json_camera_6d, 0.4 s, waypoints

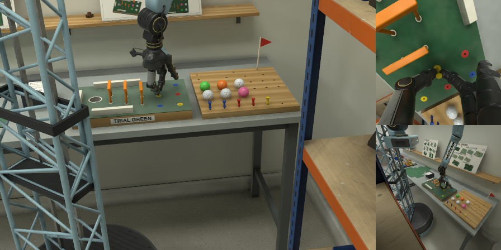R -115 -145 1831, 3 80 61, 39 -57 72, 3, tips 0 -14 175, 30 102 174, 0 12 178, -30 102 174. Base. Camera 832, -3 -87 -50
{"arm": {"position": [-0.115, -0.145, 1.831], "rotation": [-0.921, -0.210, 0.329, 0.389, -0.568, 0.725], "gripper": 0.003, "thumb": [0.000, -0.014, 0.175], "index": [0.030, 0.102, 0.174], "middle": [0.000, 0.012, 0.178], "ring": [-0.030, 0.102, 0.174]}, "base": [0.000, 0.000, 0.000]}

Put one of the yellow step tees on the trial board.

{"arm": {"position": [-0.115, -0.138, 1.835], "rotation": [-0.921, -0.210, 0.329, 0.389, -0.569, 0.724], "gripper": 0.000, "thumb": [0.000, -0.006, 0.172], "index": [0.030, 0.107, 0.170], "middle": [0.000, -0.001, 0.172], "ring": [-0.030, 0.108, 0.170]}, "base": [0.000, 0.000, 0.000]}
